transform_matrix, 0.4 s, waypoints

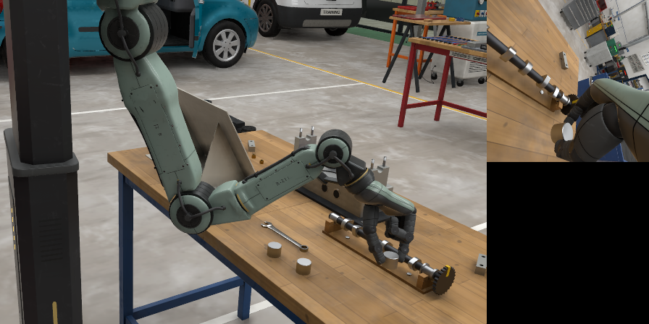R 543 -356 954, -6 -42 -91, 99 -17 1, 15, tips 19 33 148, 20 79 150, 8 54 76, -13 52 68. Base. Camera -233 -1195 1549, 41 84 -35, 91 -42 7
matrix: 0.156 0.986 -0.065 0.543 0.892 -0.169 -0.420 -0.356 -0.424 0.008 -0.905 0.954; gripper: 0.015; thumb: 0.019 0.033 0.148; index: 0.020 0.079 0.150; middle: 0.008 0.054 0.076; ring: -0.013 0.052 0.068
base: 0.000 0.000 0.000

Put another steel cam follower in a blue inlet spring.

matrix: 0.155 0.985 -0.069 0.566 0.893 -0.170 -0.417 -0.293 -0.423 0.003 -0.906 1.004; gripper: 0.000; thumb: 0.021 0.050 0.143; index: 0.023 0.061 0.144; middle: 0.008 0.054 0.075
